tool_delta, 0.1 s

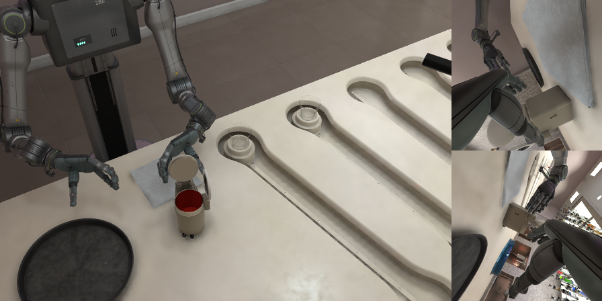R -407 1090 822, 48 21 -85, 87 0 49, 114, tips 18 -13 147, 25 124 148, 5 125 149, -15 125 145, -33 123 122. L -138 1146 946, 24 21 -95, 97 0 25, 114, tips 18 11 147, 25 -122 149, 5 -123 149, -15 -123 145, -33 -122 123. Camera 1251, 0 73 68, 100 0 0

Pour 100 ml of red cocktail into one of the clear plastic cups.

R500500501500500500500t500500500i500500500m500500500r500500500l500500500 L504493541501500500491t500493501i500506500m500505500r500505500l500502501
